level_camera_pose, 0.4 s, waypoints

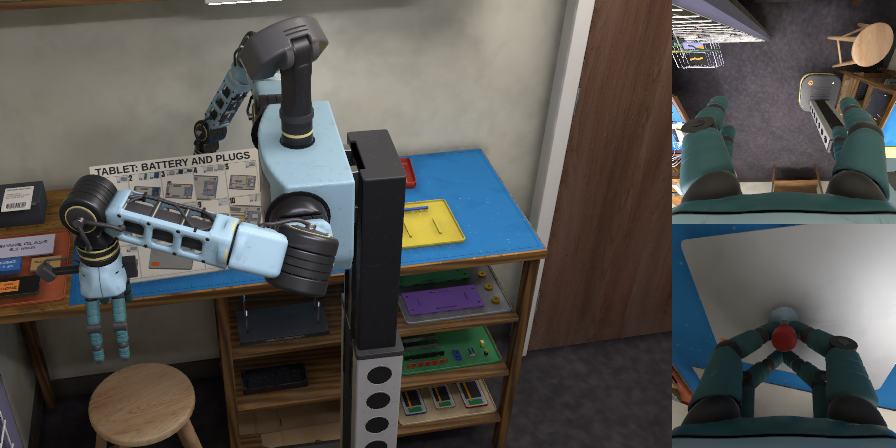R -394 1341 1975, -28 96 -5, 94 29 16, 5, tips 18 -10 130, 19 11 130, -19 4 130, -19 -6 130. L -336 886 959, 0 100 0, -16 0 99, 112, tips 19 66 131, 19 -66 131, -19 -66 131, -19 66 131. Base. Camera 2227, 0 59 81, 100 -1 0
R402835744472596495594529516005t500500500i500500500m500500500r500500500 L416722490500600500484500599112t500500500i500500500m500500500r500500500 B500500500

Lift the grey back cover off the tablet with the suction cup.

R401836744487599498598513516000t500522488i498466476m500467474r500534475
